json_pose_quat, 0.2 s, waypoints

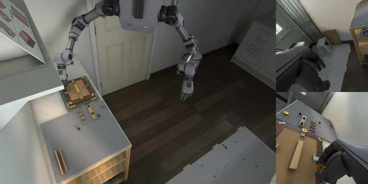R 359 -528 91, 4 1 -100, 95 30 4, 17, tips 15 28 125, 21 59 125, 5 60 126, -12 43 56, -28 40 51. L 399 399 200, 0 -1 -100, -100 1 0, 34, tips 15 -23 124, 23 -71 125, 5 -71 125, -11 -40 66, -27 -38 60. Base. Camera 1289 118 1142, -68 -4 -73, -14 99 8
{"right": {"position": [0.359, -0.528, 0.091], "rotation": [0.012, 0.592, 0.806, 0.016], "gripper": 0.017, "thumb": [0.015, 0.028, 0.125], "index": [0.021, 0.059, 0.125], "middle": [0.005, 0.060, 0.126], "ring": [-0.012, 0.043, 0.056], "little": [-0.028, 0.040, 0.051]}, "left": {"position": [0.399, 0.399, 0.200], "rotation": [0.002, 0.705, -0.709, 0.004], "gripper": 0.034, "thumb": [0.015, -0.023, 0.124], "index": [0.023, -0.071, 0.125], "middle": [0.005, -0.071, 0.125], "ring": [-0.011, -0.040, 0.066], "little": [-0.027, -0.038, 0.060]}, "base": [0.000, 0.000, 0.000]}

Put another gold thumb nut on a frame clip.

{"right": {"position": [0.362, -0.526, 0.091], "rotation": [0.013, 0.592, 0.806, 0.017], "gripper": 0.002, "thumb": [0.015, 0.037, 0.123], "index": [0.022, 0.055, 0.124], "middle": [0.005, 0.054, 0.124]}, "left": {"position": [0.402, 0.401, 0.202], "rotation": [0.001, 0.705, -0.709, 0.004], "middle": [0.005, -0.071, 0.124], "little": [-0.027, -0.038, 0.059]}}
